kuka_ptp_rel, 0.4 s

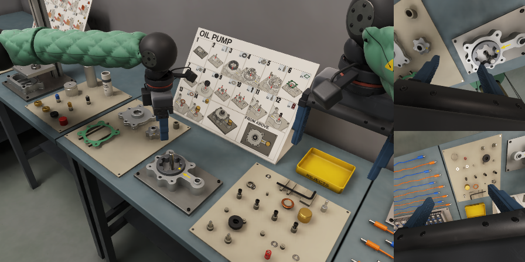R joints 99 58 -68 110 -74 115 -123, 665 -324 1080, 0 0 -100, 0 100 0, 110. L joints 94 40 -83 112 96 -98 36, 700 100 901, 0 0 -100, -60 -80 0, 78. Torso joints 458. Base. Camera 251 -380 1388, 62 50 -61, 64 -77 3

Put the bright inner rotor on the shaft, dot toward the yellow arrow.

R: PTP_REL {A1 -0.02, A2 0.06, A3 0.01, A4 -0.01, A5 0.00, A6 -0.02, A7 -0.06}
L: PTP_REL {A1 -0.40, A2 4.45, A3 -0.67, A4 -3.35, A5 -0.90, A6 0.27, A7 -7.84}
L: GRIP(65.6)
